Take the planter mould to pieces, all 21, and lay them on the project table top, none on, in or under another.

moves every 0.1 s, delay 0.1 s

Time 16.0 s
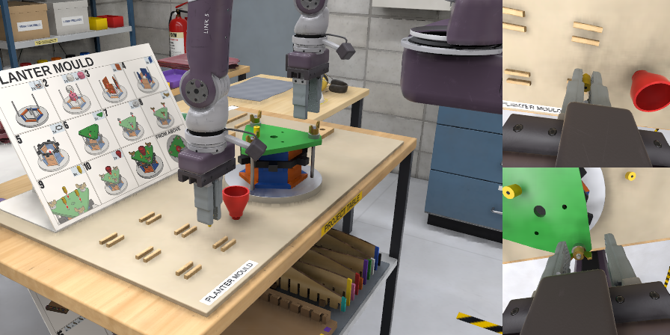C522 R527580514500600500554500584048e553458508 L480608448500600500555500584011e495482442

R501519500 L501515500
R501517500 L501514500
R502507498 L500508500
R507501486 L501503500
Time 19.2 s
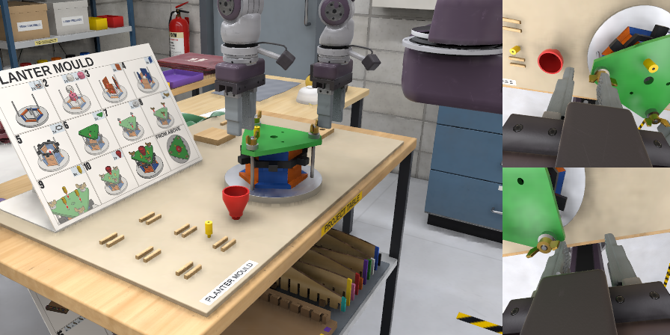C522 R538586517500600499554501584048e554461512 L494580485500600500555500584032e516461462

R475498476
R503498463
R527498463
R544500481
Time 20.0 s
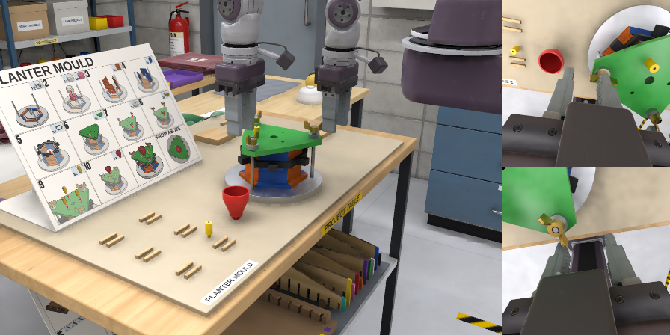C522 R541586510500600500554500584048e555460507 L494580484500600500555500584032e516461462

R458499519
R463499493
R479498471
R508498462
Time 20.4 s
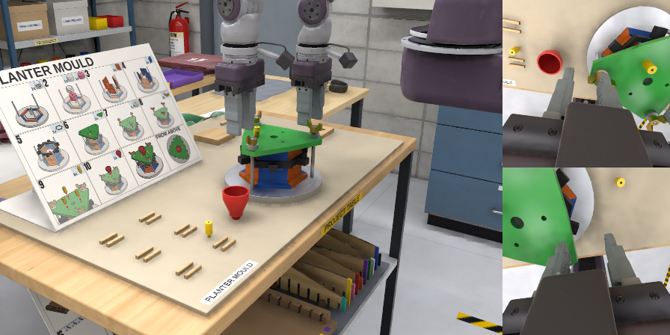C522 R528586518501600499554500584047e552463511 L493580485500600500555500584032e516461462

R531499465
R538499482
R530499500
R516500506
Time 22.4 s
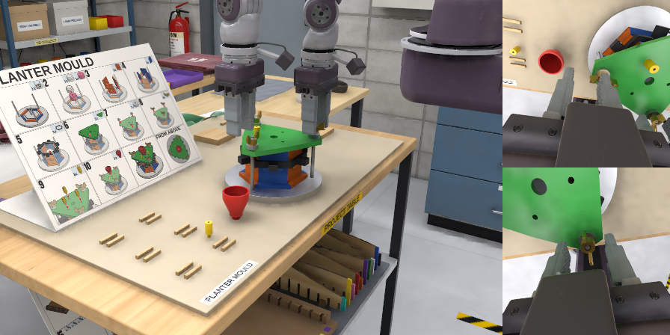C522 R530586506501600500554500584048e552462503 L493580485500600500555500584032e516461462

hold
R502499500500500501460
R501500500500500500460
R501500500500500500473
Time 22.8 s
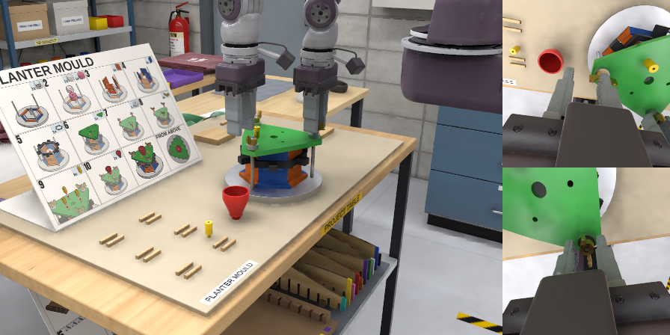C522 R530586506500600500554500584018e552462503 L494580485500600500555500584032e516461462

L501499500
R501498499
R501487500
R499477503
R490483518
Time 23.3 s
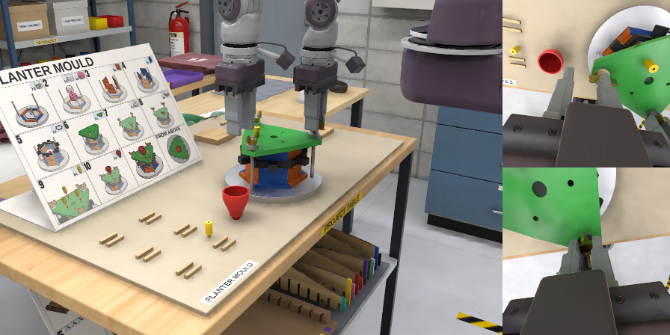C522 R530584506500600500554500584017e553460503 L494580485500600500555500584032e516461462

R481497533 L502499501
R476510542 L503499506
R474516544 L504500512
R475518544 L507499518
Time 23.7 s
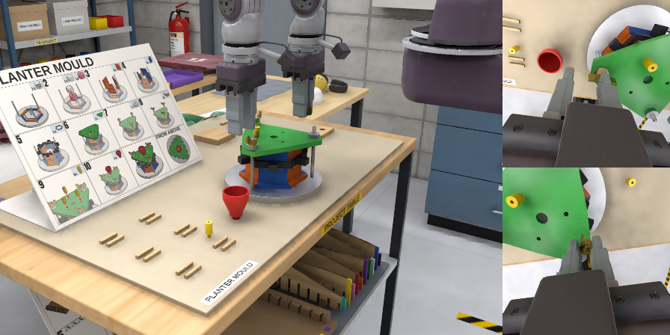C522 R523582518500600499554501584017e552461511 L494580485500600500554500584032e517461462

R476518543 L510499521
R476520543 L511499522
R477523542 L510499523
R478528538 L509499523
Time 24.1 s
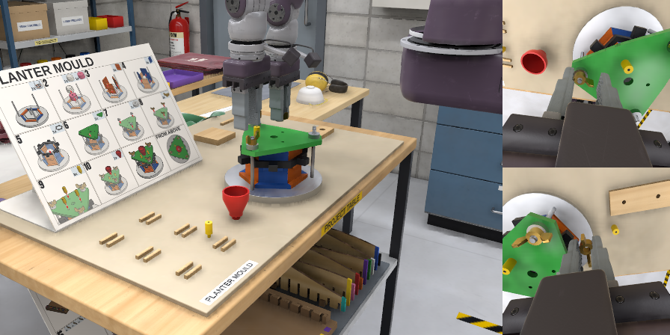C522 R514589534501600499554501584017e547473522 L497580493500600500554500584032e520462467

R481533532 L509499523
R488539521 L508499522
R494539510 L508499519
R498526503 L506499511
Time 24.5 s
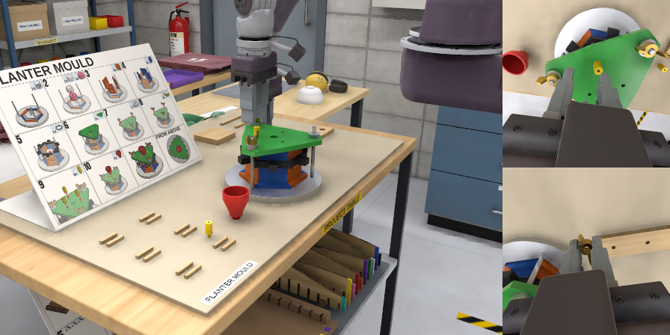C522 R505604549501600499554500584017e544491530 L500580504500600499554501584032e523465472

R500509500
hold
hold
hold
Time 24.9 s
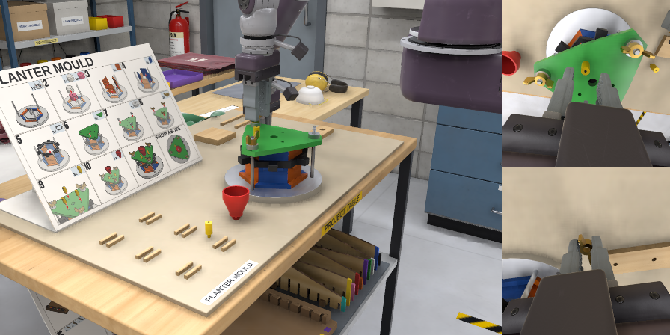C522 R505611550500600500554500584017e544498530 L502580507500600500554500584032e524465473

hold
R500500499
L500500499
R500499499
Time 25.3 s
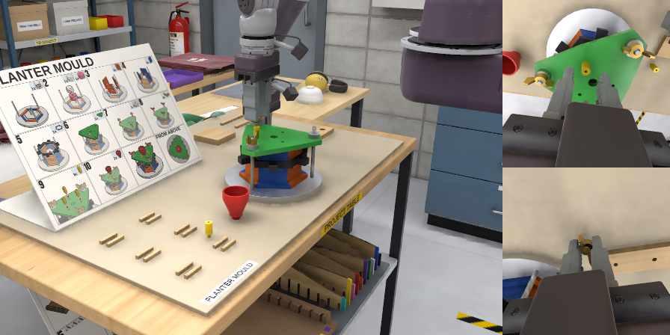C522 R505611550500600500554500584017e544498530 L502580507500600500555500584032e524465473

L500499499
hold
hold
R501507499 L501509499
R501514499 L501519499
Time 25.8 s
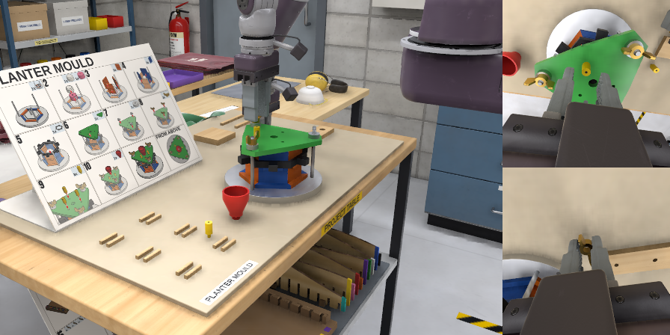C522 R504611550500600500554500584017e544498530 L501580507500600500555500584032e524466473

R501514499 L500520499
R500508500 L500515499
R501503499 L501509499
R501501499 L501504499
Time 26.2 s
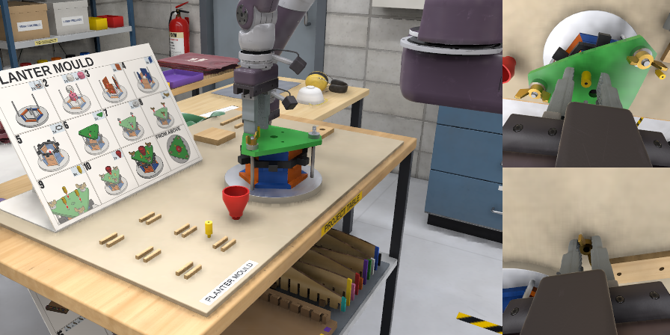C522 R504616550500600500554500584017e543503530 L501587507500600499555500584032e522471476

hold
L501500499
hold
R501501499500500500515 L501500499500500500468
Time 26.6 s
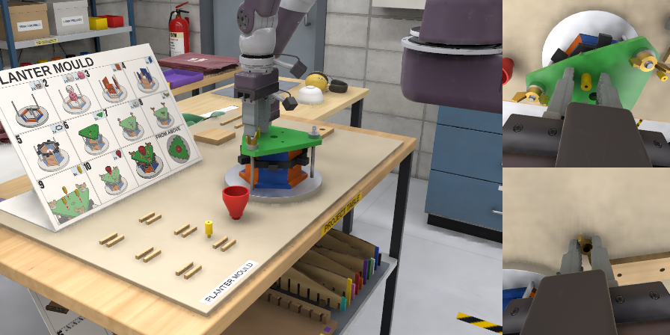C522 R504616550500600500554500584017e543504530 L502589507500600500555500584032e522472476

R501501499500500500514
hold
hold
R501492499 L500492499
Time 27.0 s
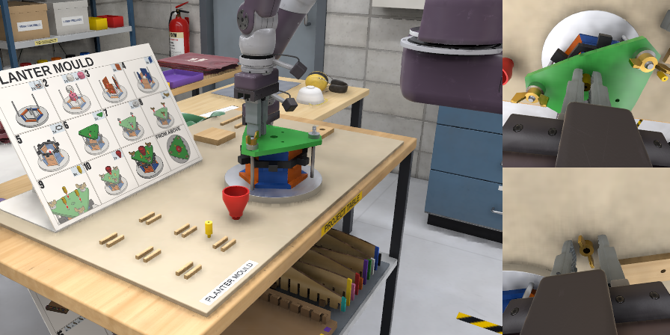C522 R504617550500600500554500584032e543504530 L502589507500600500555500584011e522472476

R502480498 L500480499
R503467496 L494474491
R505458492 L484476477
R507454487 L475484465
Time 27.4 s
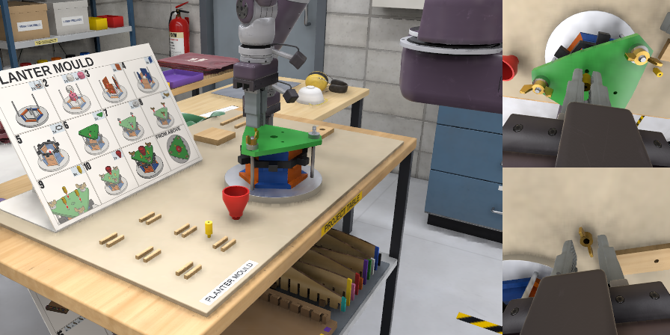C522 R505610550500600500554500584031e544496530 L500583506500600500555500584011e523467473

R510454482 L470493460
R513456479500500499500 L469503459
R514457478 L469512461
R516462475 L471520464
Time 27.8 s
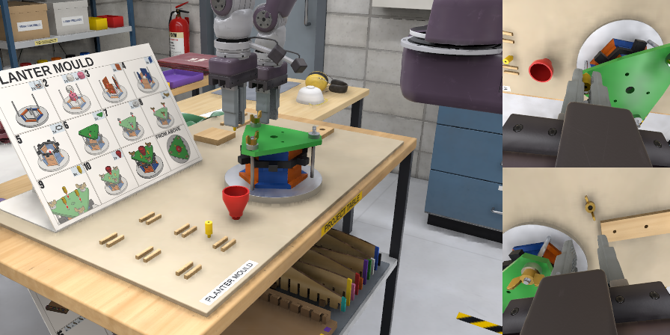C522 R508591543499600500554500584031e547477525 L489579491501600500555499584011e515463464

R519470470 L473526465
R522482464499500499511 L474529466
R525494459 L475530466
R526501457 L475531466
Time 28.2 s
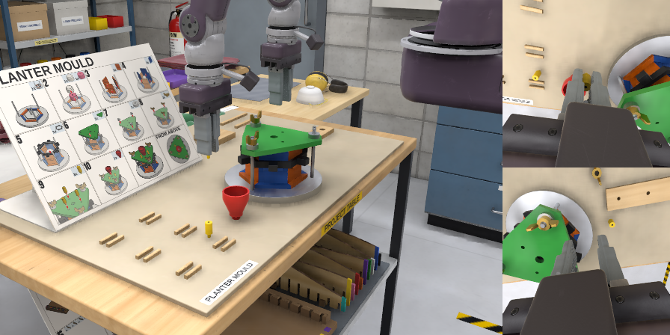C522 R515579532499600501554500584039e552462518 L477589477501600500555499584011e504471456

R526503457 L474530467
R526504458 L475529468
R525504461 L477527470
R519503471 L483520477
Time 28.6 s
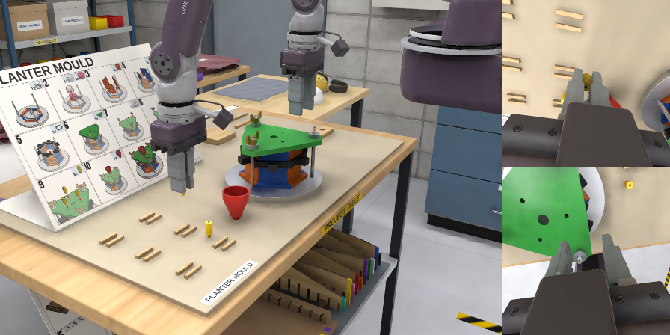C522 R525580514500600500555500584042e554458507 L466602463501600500555499584011e495483448

R511501485 L492510488
hold
hold
R501500501500500500500
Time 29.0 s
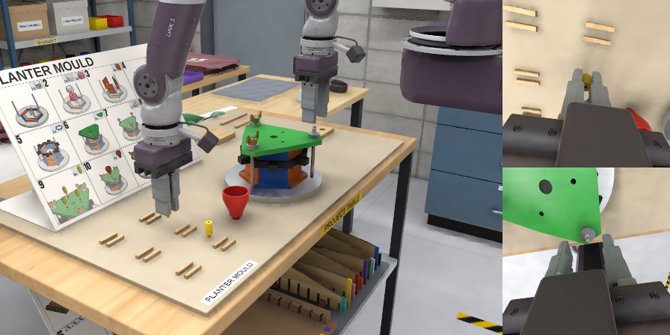C522 R530580506500600500554500584042e555457503 L461608457500600500555500584011e492489444

hold
hold
hold
hold
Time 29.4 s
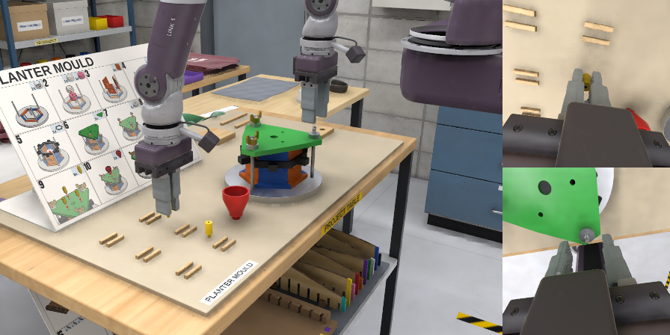C522 R530581506500600500554500584042e555457503 L461608457500600500555500584011e492489444

R502499501
L502498502
R502499501
hold
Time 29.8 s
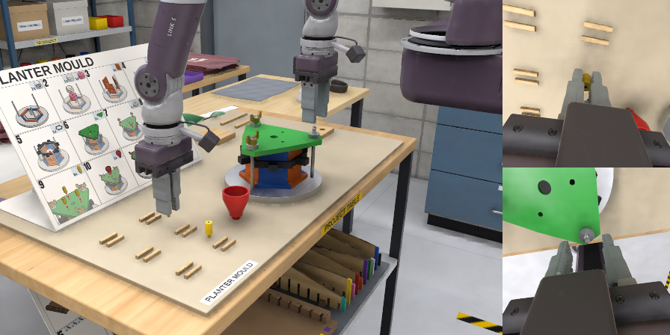C522 R530580506500600500554500584042e555457503 L461607457500600500554500584011e492489444

L502499500
hold
R502501500 L501500500
R502510500 L501507500500500501500
R501519500 L501514500
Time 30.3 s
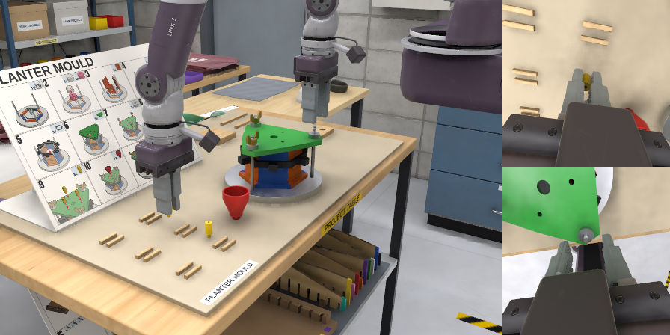C522 R530581506500600500554500584042e555457503 L461608457500600500555500584011e492489445

R500521500 L501514500
R501516500 L501508500
R501510500 L501503500
R502504500 L502501500
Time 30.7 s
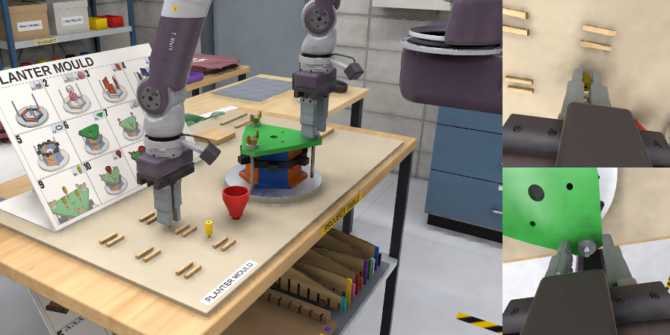C522 R530589506500600500554500584042e551464503 L461613457500600500555500584011e492494445

R502501500
hold
hold
R500499500500500500460 L502500500500500500514
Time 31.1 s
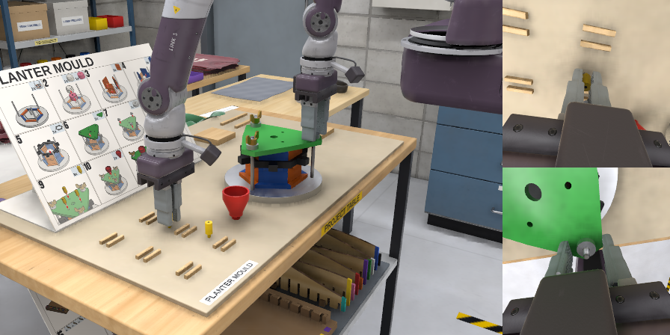C522 R530590506500600500554500584042e550465503 L461613457499600500554500584011e492494445

hold
hold
L501499500
R502497500 L501497500
R502486500 L501488500
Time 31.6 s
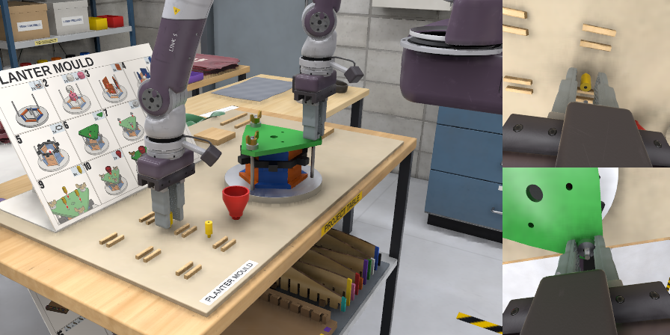C522 R530590506500600500554500584023e550465503 L462613457499600500554500584025e492494445

R501473501 L502478500
R501461504 L504467501
R499459509 L507462504
R494482523 L516465510
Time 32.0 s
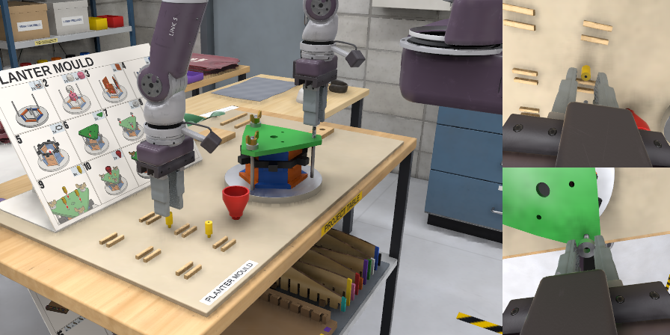C522 R530580507500600500554500584023e555457503 L462606457499600500554500584025e493486445

R488511536 L525471515
R485528544 L530476519
R485531544 L531478520500500499522
R486531543 L532477520500500499500
